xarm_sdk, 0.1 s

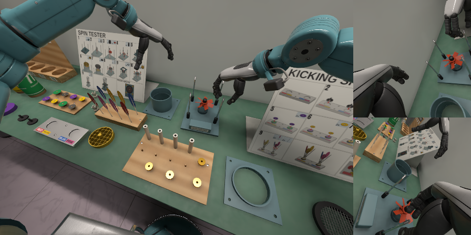R 564 -81 156, 4 -1 -100, 58 81 2, 30, tips 15 25 124, 21 69 125, 4 69 125. L 634 186 222, 0 0 -100, -73 68 0, 96, tips 15 26 115, 21 -118 117, 4 -118 118. Base. Head 12 49. Camera 214 16 424, 64 13 -76, 21 -98 0
right.set_servo_cartesian([564.2, -80.9, 156.2, 179.0, 2.4, 144.4])
right.set_gripper_position(262)
right.move_thumb(14.8, 24.5, 124.2)
right.move_index(20.9, 69.2, 124.9)
right.move_middle(3.5, 69.1, 125.0)
left.set_servo_cartesian([634.2, 186.4, 221.7, -179.8, 0.0, -132.8])
left.set_gripper_position(850)
left.move_thumb(15.2, 26.1, 114.9)
left.move_index(21.0, -117.6, 116.7)
left.move_middle(4.0, -118.2, 118.4)
base.move(0.0, 0.0, 0.0)
head.move(11.8, 49.2)

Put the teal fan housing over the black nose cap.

right.set_servo_cartesian([557.5, -88.6, 189.8, 179.0, 2.4, 143.9])
right.set_gripper_position(264)
right.move_thumb(14.9, 24.3, 124.2)
right.move_index(20.9, 69.3, 124.8)
right.move_middle(3.6, 69.2, 124.9)
left.set_servo_cartesian([634.0, 183.8, 197.4, -179.9, 0.0, -125.3])
left.move_thumb(15.2, 26.3, 114.7)
left.move_index(21.0, -117.5, 116.8)
left.move_middle(3.9, -117.7, 118.7)
base.move(0.0, -0.1, 0.0)
